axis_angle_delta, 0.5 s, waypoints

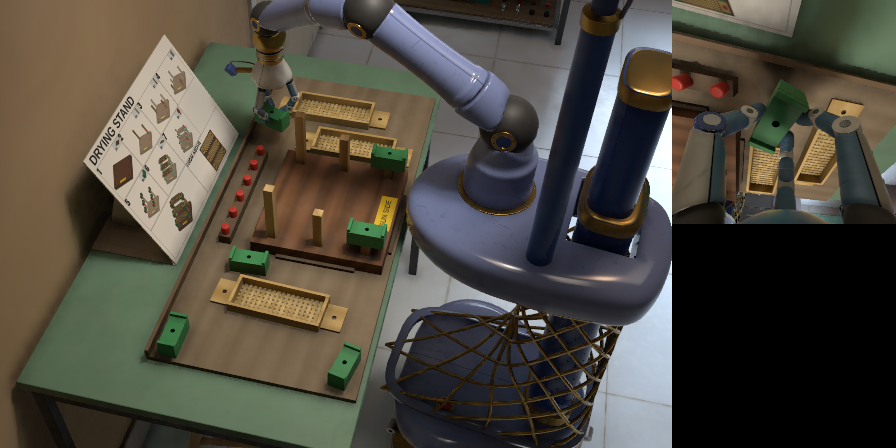R 609 -114 89, 0 0 -100, -19 -98 0, 32, tips 0 -32 147, 16 13 144, -15 13 144. Base. Camera -87 1312 1420, 24 -63 -74, -93 -36 0

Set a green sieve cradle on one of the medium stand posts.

position: -7.1 2.3 8.6; rotation: 0.20 0.02 0.98 6.7; gripper: 1.5; thumb: 0.0 1.6 -0.5; index: -0.7 -0.8 -0.4; middle: 0.5 -0.9 -0.4
base: 0.0 0.0 0.0
